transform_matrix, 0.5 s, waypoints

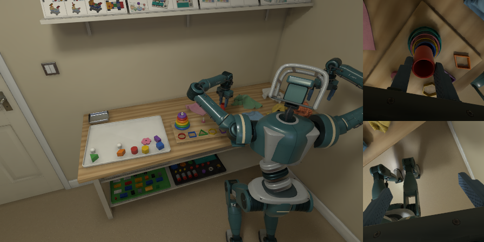R 285 -303 289, 0 0 -100, 0 -100 0, 110. L 451 226 151, 1 0 -100, -77 -63 0, 35. Base. Camera -792 504 909, 81 1 -59, 1 -100 -1
right matrix: 1.000 -0.002 0.000 0.285 -0.002 -1.000 0.000 -0.303 0.000 0.000 -1.000 0.289; gripper: 0.110
left matrix: 0.633 -0.774 0.005 0.451 -0.774 -0.633 0.001 0.226 0.002 -0.005 -1.000 0.151; gripper: 0.035
base: 0.000 0.000 0.000

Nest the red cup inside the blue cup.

left matrix: 0.634 -0.774 -0.002 0.449 -0.774 -0.634 0.004 0.224 -0.004 -0.001 -1.000 0.145; gripper: 0.030
